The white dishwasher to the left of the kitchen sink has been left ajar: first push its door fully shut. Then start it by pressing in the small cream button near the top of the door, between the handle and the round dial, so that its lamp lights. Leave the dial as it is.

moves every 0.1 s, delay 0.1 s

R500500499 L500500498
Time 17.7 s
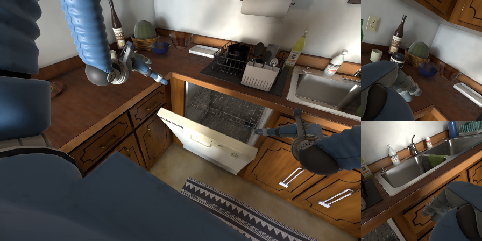C544 R611623366483566573598505518154t526483696i537667699m507668700r478668694e622488272 L469585429567558547552510415154t526517696i537333699m507332700r478331694e455455341

L502507490502503501500
L505518477504507503500
L507532463507513506500
L509542453509517508500
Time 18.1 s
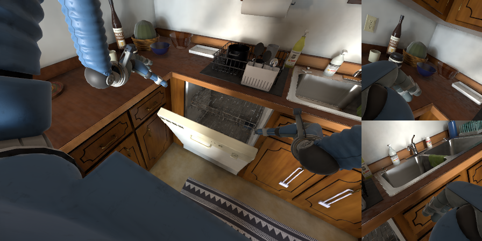C544 R611623366483566573598505518154t526483696i537667699m507668700r478668694e622488272 L470589424567558545547514413154t527517696i537333698m507332700r478331694e455458345

L509548448511520508500e500562558
L510550446511522508500
R500501498 L509551447511522508500
L509552449511523508500
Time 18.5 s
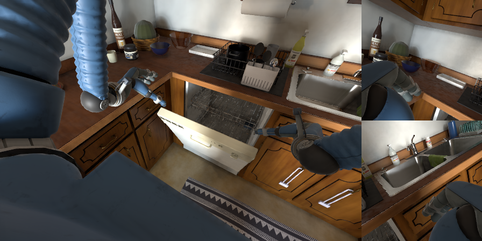C544 R611623366483566573598505518154t526483696i537667699m507668700r478668694e622488272 L473603409569561538525529408154t527517696i537333698m507332700r478331694e456477362

L509552451511523508500e489577545
L509553453511523508500e469569538
L510552456511523508500e449559530
L509551458511523508500e436552522
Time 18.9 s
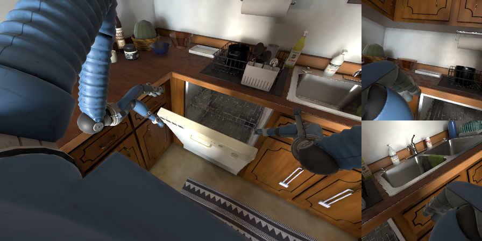C544 R611623365483566573598505518154t526483696i537667699m507668700r478668694e622488272 L476619394571564529500541409154t526517696i537333698m507332700r478331694e449500374

L510550460511523508500e434543516
L510550462510523509500e444541510
L512550465510523510500e457538507
R501501499 L513550468511523510500e479539507
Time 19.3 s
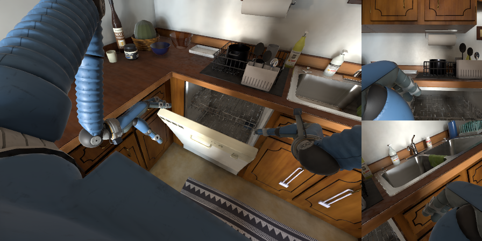C544 R611623365483566573598505518154t526483696i537667699m507668700r478668694e623488272 L480635383570568521475551418154t527517696i537333698m507332700r478331694e431514379

L514549471511523510500
L515550474511523510500
L517550476511523511500
L520551478511522511500
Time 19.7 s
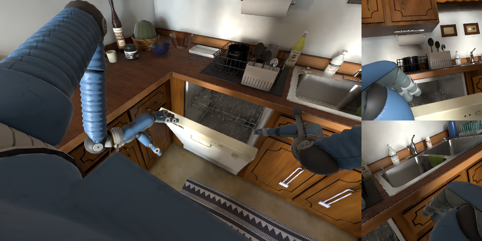C544 R611623366483566573598505518154t526483696i537667699m507668700r478668694e623488272 L484650374567573513452557433154t526517696i537333698m507332700r478331694e433527382

L525552480510521510500
L529554481510519510500
L533553484508516508500
L535550487507513507500
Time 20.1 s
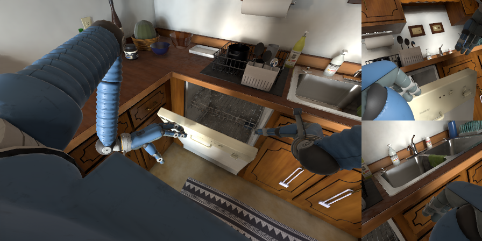C544 R611623366483566573598505518154t526483696i537667699m507668700r478668694e622488272 L492666368562578508434558452154t527517696i537333698m507332700r478331694e445539383

L537544491505509505500
L538539495
L537530501
L536522509
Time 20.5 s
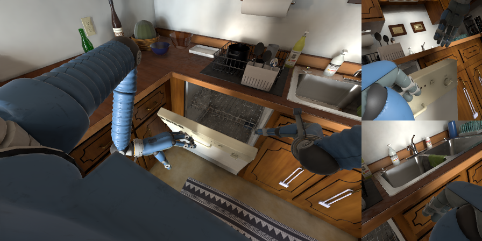C544 R611623365483566573598505518154t526483696i537667699m507668700r478668694e622488272 L503680367560580506428557460154t527517696i537333698m507332700r478331694e454549382

L533509516500498501500
L530497521501496501500
L528486526501493500500
L528480528502491500500
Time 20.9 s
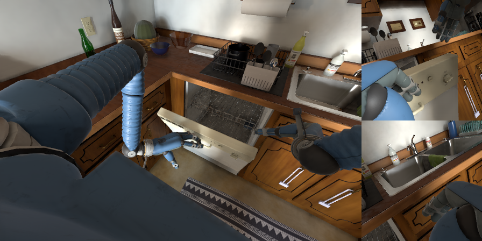C544 R611623365483566573598505518154t526483696i537667699m507668700r478668694e622488272 L513681372559580507429557459154t526517696i537333698m507332700r479333694e458548381

L532477533502489499500
L539474541502487498500r498495498
L543472546502486497500r498493498
L547472550502485497500r497492498
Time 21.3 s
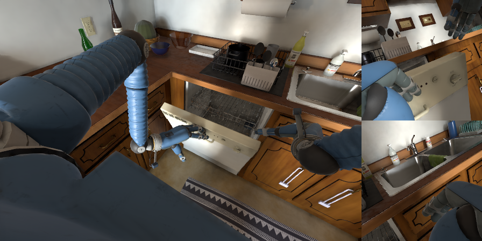C544 R611623366483566573598505518154t526483696i537667699m507668700r478668694e622488272 L523675383559579515435558451154t527517696i537333698m507332700r480336695e460540381

L549473552503484497500r497492498
L550475553503484497500r497491498
L551478554503483497500
L551481554503483498500r497490497
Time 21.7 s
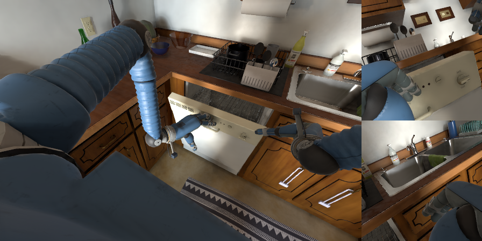C544 R611623366483566573598505518154t526483696i537667699m507668700r478668694e622488272 L538667400558578526445560442154t527517696i537333698m507332700r478334694e464534380

L550484553503484498500
L548487551503484498500
L544490546503486498500r499493498
L538493540503488498500
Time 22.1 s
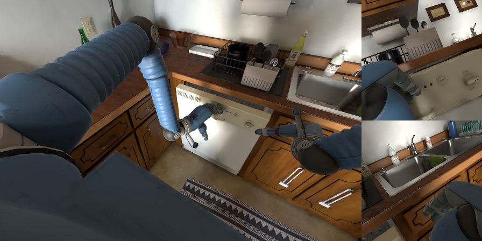C544 R611623365483566573598505518154t526483696i537667699m507668700r478668694e622488272 L553663417554576536457562434154t527517696i537333698m507332700r476329693e471533378

L531495531503490498500
L523497523503493499500r500497499
L512498509502495499500r501500500
L500500492r502505501
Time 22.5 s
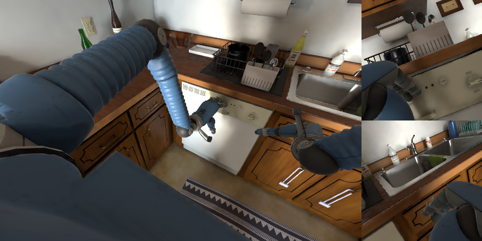C544 R611623365483566573598505518154t526483696i537667699m507668700r478668694e621488272 L561661426551574543464564432154t527517696i537333698m507332700r477325692e476535377

L493501477r501506502
L491502468
L494502472
L497502480
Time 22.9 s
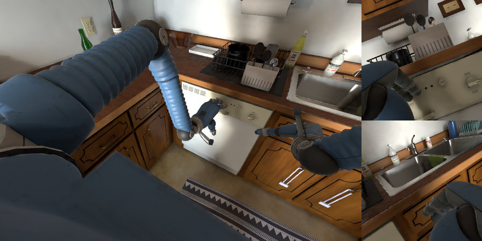C544 R611623365483566573598505518154t526483696i537667699m507668700r478668694e622488272 L559661420551574544465565432154t527517696i537333698m507332700r478331694e476535377

hold
hold
hold
hold
hold
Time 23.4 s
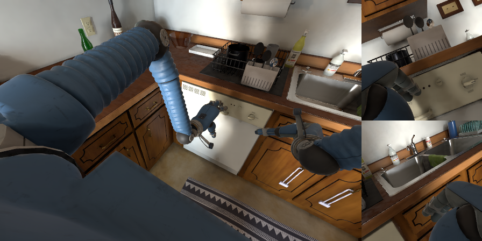C544 R611623365483566573598505518154t526483696i537667699m507668700r478668694e622488272 L559661417551574544465565432154t527517696i537333698m507332700r478331694e477535377

hold
hold
L500501498
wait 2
Lt501500500i500499500
Lt532481504i501489496m500493499r500499499
Lt579435493i505465482m500477496r499486495
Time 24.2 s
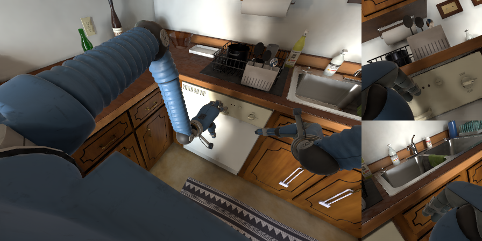C544 R611623365483566573598505518154t526483696i537667699m507668700r478668694e622488272 L559662417551574544465564432154t536513698i537331698m507330699r478331694e477536377

Lt591390464i507453471m500446481r497471489
Lt549366433i508449458m501446476r494452474
Lt490387433i505472473m501456471r493457470
L499500499t467434460i503488486m501478481r496479483
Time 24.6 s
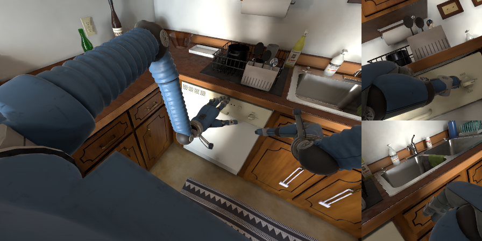C544 R611623365483566573598505518154t526483696i537667699m507668700r478668694e622488272 L559662417551574544465565432068t622364635i546273657m508266673r471281667e477536377

Lt476475487m500490490r498493493
Lt492499504i501507508m500515513r500503503
Lt491513517i502520520m500588539r502546528
Lt481523524i503541531m501658500r508630518
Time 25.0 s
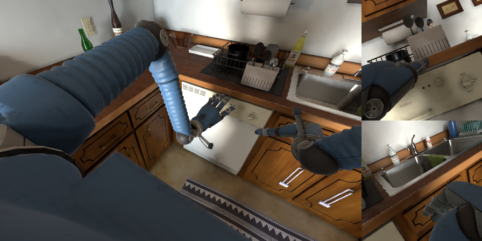C544 R611623365483566573598505518154t526483696i537667699m507668700r478668694e622488272 L559662417551574544465564432032t596344630i548281666m508291689r471289674e477535377

Lt465529521i503534523m501645427r511654450
Lt468518510i502520511m501576411r509600408
Lt480509503i500513506
Lt494505500i499510505
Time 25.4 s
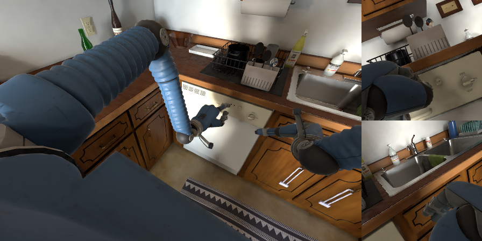C544 R611623365483566573598505518154t526483696i537667699m507668700r478668694e622488272 L559662417551574544465564432000t557371650i551318690m509437613r482442605e477535377

Lt500505502m500499491r500499490
L503501497t500505503m500498492r499498493
L513504490t500503501
L525507482t499501499
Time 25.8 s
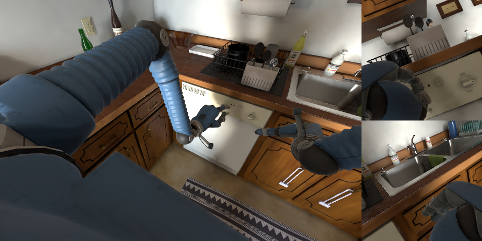C544 R611623365483566573598505518154t526483696i537667699m507668700r478668694e622488272 L559662416551574544465564432000t556376652i550325693m510435603r481440595e477536376

L534509480
L537508485
L532506496
L525504505
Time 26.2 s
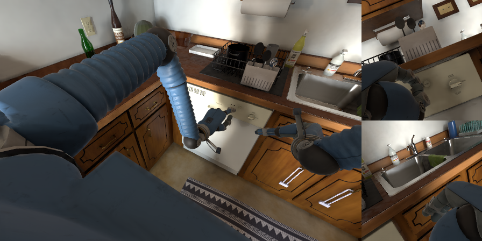C544 R611623365483566573598505518154t526483696i537667699m507668700r478668694e621488272 L570665412551574544465564432000t556376651i550325693m510435603r481440595e485540374

L518501512
L513500514
L510499515
L508500514
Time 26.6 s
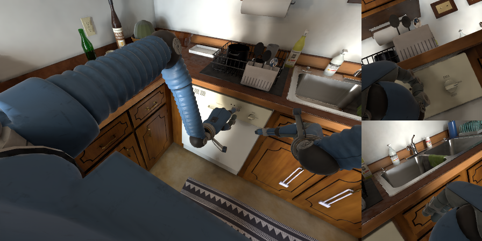C544 R611623365483566573598505518154t526483696i537667699m507668700r478668694e621488272 L575665416551574544465564432000t556376651i550325693m510435603r481440595e487540373

L506499510
hold
hold
hold
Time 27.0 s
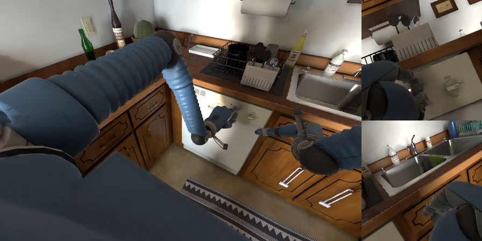C544 R611623365483566573598505518154t526483696i537667699m507668700r478668694e622488272 L577665418551574544465565432000t556376651i550326694m510435603r481440595e487541373

L491501487i501498499
L480500473
L468499458i501497499
L459498451i500499500
L454497449i500501500
